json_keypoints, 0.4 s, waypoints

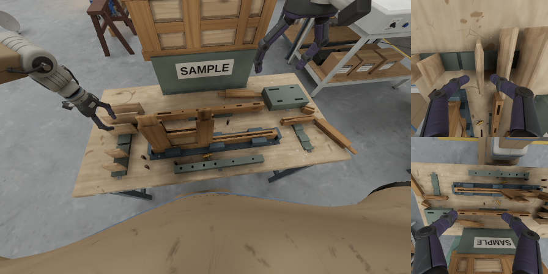R 380 -219 411, 2 0 -100, 0 100 0, 84, tips 0 -50 146, 0 50 147. L 502 349 114, 0 -14 -99, 100 0 0, 38, tips 0 28 146, 0 -27 146. Base. Camera 110 -8 610, 47 -7 -88, -13 -99 0
{"right": {"points": [377.6, -219.2, 531.3, 380.0, -271.2, 411.3, 380.3, -167.3, 411.4], "thumb": [0.0, -50.5, 146.2], "index": [0.0, 50.1, 146.6]}, "left": {"points": [502.6, 365.4, 233.0, 531.5, 348.7, 114.1, 473.1, 348.6, 114.3], "thumb": [0.0, 27.9, 145.6], "index": [0.0, -27.1, 146.5]}, "base": [0.0, 0.0, 0.000]}

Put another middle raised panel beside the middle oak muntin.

{"right": {"points": [377.4, -219.1, 531.4, 379.6, -271.1, 411.4, 379.9, -167.2, 411.4], "thumb": [0.0, -50.3, 146.2], "index": [0.0, 50.3, 146.8]}, "left": {"points": [503.5, 363.2, 193.7, 532.4, 346.8, 74.8, 474.0, 346.6, 75.0], "thumb": [0.0, 28.0, 145.5], "index": [0.0, -27.3, 146.5]}}
